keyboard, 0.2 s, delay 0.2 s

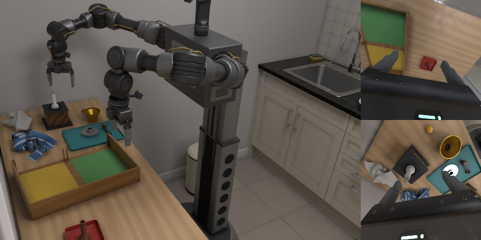R -587 778 1729, 0 100 0, 100 0 -2, 104. L -184 684 1098, 0 100 0, 52 0 -85, 110. Base. Camera 1010, 2 49 87, 100 -5 0

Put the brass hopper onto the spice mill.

R> d40 f19 w10 z6
